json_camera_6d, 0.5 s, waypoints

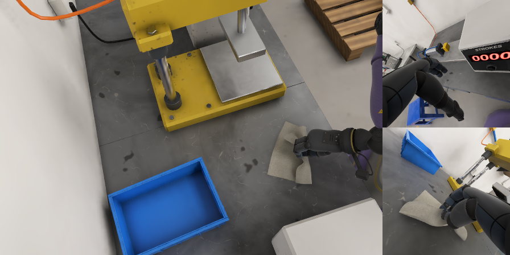R 314 71 859, -18 36 92, -93 -36 -4, 0, tips 17 40 102, 26 50 106, 7 50 106. L 528 222 547, 14 39 91, 47 -84 28, 83, tips 17 11 104, 26 -92 107, 7 -92 107. Camera 868, -11 -45 -89
{"right": {"position": [0.314, 0.071, 0.859], "rotation": [-0.313, 0.861, -0.400, -0.933, -0.358, -0.041], "gripper": 0.000, "thumb": [0.017, 0.040, 0.102], "index": [0.026, 0.050, 0.106], "middle": [0.007, 0.050, 0.106]}, "left": {"position": [0.528, 0.222, 0.547], "rotation": [-0.873, -0.383, 0.302, 0.466, -0.838, 0.284], "gripper": 0.083, "thumb": [0.017, 0.011, 0.104], "index": [0.026, -0.092, 0.107], "middle": [0.007, -0.092, 0.107]}}

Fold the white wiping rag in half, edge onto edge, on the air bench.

{"right": {"position": [0.315, 0.071, 0.858], "rotation": [-0.470, 0.809, -0.353, -0.871, -0.490, 0.039], "gripper": 0.000, "thumb": [0.022, 0.065, 0.085], "index": [0.026, 0.025, 0.090], "middle": [0.007, 0.036, 0.099]}, "left": {"position": [0.527, 0.221, 0.546], "rotation": [-0.873, -0.383, 0.301, 0.465, -0.841, 0.278], "gripper": 0.083, "thumb": [0.017, 0.011, 0.104], "index": [0.026, -0.092, 0.107], "middle": [0.007, -0.092, 0.107]}}
